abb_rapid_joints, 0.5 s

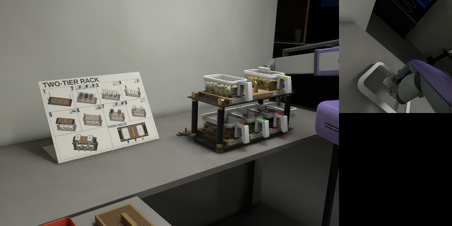R joints 3 80 303 -37 -67 76, 877 -141 860, 0 -1 -100, 37 -93 1, 9, tips 15 35 122, 23 59 122, 7 58 124, -8 28 65, -17 31 57. Torso joints 692. Base. Camera -646 791 1274, 94 -20 -27, -21 -98 0
MoveAbsJ [3.1,80.3,302.7,-36.6,-67.4,75.6], vmax, fine, tool0;
g_MoveTo 8.6;
Set_thumb [15.3,35.2,122.0];
Set_index [23.2,59.3,122.2];
Set_middle [7.0,58.3,123.8];
Set_ring [-7.6,28.4,65.5];
Set_little [-16.8,31.0,57.2];
Set_torso [692.5];
Set_base [0.0,0.0,0.0];

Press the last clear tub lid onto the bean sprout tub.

MoveAbsJ [3.1,89.5,292.1,-34.8,-74.9,69.9], vmax, fine, tool0;
g_MoveTo 0.0;
Set_thumb [17.2,56.7,112.9];
Set_index [21.6,50.4,119.5];
Set_middle [5.6,45.0,117.7];
Set_ring [-8.7,28.3,62.8];
Set_little [-16.2,30.9,58.1];
Set_base [-0.1,-0.2,0.0];
